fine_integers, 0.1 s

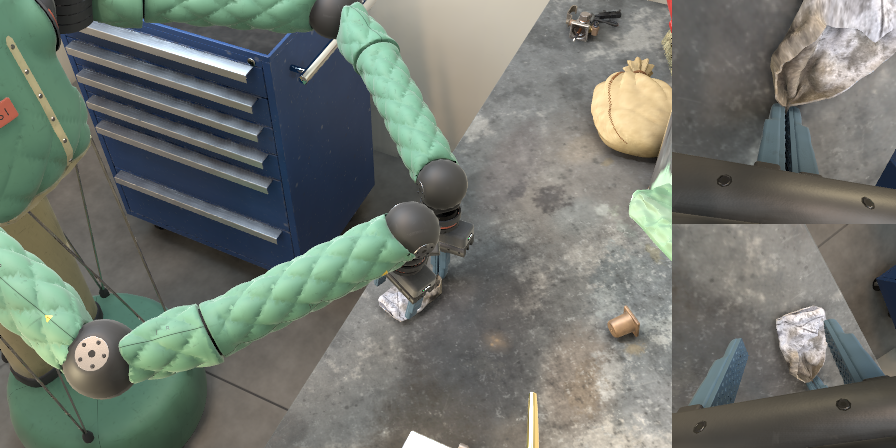R 887 62 110, -18 7 -98, -91 37 19, 70. L 905 214 17, 5 -11 -99, -100 -1 -5, 2. Camera 1302 -731 1310, -37 56 -75, 87 48 -7
88750,6221,10964,16905,-25013,-2403,7030,90539,21408,1695,21932,-21854,1816,191

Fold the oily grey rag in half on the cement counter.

88792,6253,10925,16901,-24997,-2407,7030,90467,21459,1399,22114,-21972,2116,160
